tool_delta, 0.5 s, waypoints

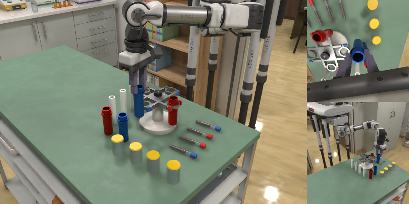R -47 391 774, 0 100 1, -58 1 -81, 31. Base. Camera 608, 0 50 87, 100 0 0

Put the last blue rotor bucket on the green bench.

R512519603499500500494 B500500500
